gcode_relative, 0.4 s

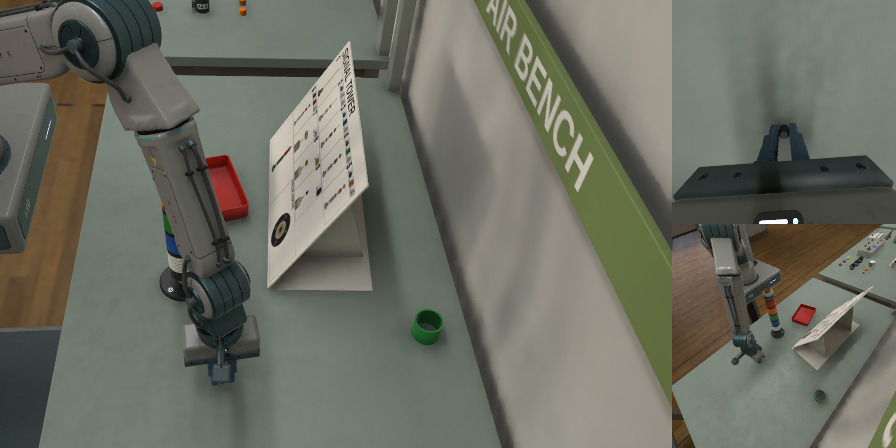R 476 -305 26, 0 1 -100, -99 -11 0, 15. Base. Camera 499 -909 1000, 15 68 -72, 99 -12 9

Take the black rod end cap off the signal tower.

G91 G1 X-0.3 Y-0.4 Z-10.0 A0.0 B0.0 C-0.5 S31.6
